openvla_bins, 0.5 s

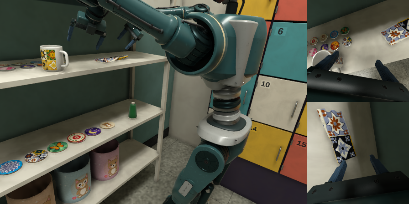R -178 -354 1177, -69 63 35, -61 -77 17, 70. L -300 -260 856, -52 58 63, 83 16 53, 110. Camera 1302, 7 -93 -36

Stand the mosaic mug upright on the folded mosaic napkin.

128 128 128 128 128 128 162 118 136 72 173 83 98 255
